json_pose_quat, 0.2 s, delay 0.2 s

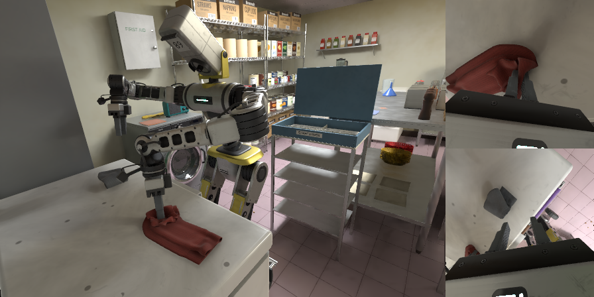R 374 -251 1031, 16 7 -98, -67 -72 -16, 44. L 470 185 872, 10 16 -98, -49 -85 -19, 9. Base. Camera 717 721 1266, -66 -67 -34, -70 71 -6
{"right": {"position": [0.374, -0.251, 1.031], "rotation": [0.061, -0.926, 0.368, -0.063], "gripper": 0.044}, "left": {"position": [0.470, 0.185, 0.872], "rotation": [0.090, -0.961, 0.260, -0.028], "gripper": 0.009}, "base": [0.000, 0.000, 0.000]}

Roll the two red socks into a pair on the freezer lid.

{"right": {"position": [0.374, -0.250, 1.031]}, "left": {"position": [0.472, 0.195, 0.886], "rotation": [-0.008, -0.974, 0.227, -0.002], "gripper": 0.004}}
